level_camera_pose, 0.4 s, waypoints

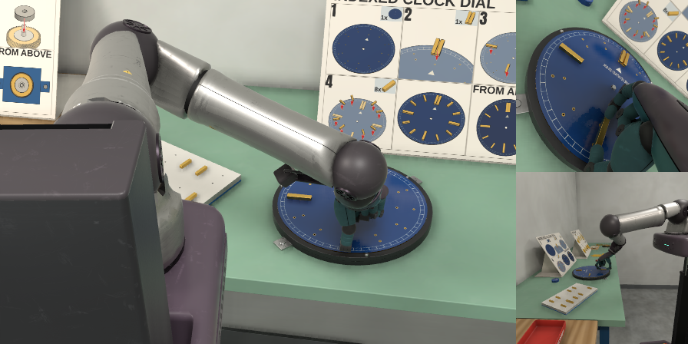R 124 789 936, 0 100 0, 18 0 98, 23, tips 17 21 107, 17 73 108, 6 45 62, -10 43 56, -22 42 51. Base. Camera 812, -1 58 82, 100 2 0
R531697484500600500518500598023t500500500i500500500m500500500r500500500l500500500 B500500500

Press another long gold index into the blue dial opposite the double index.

R531699484500600500518500598008t501515494i502485494r500499500l501500500
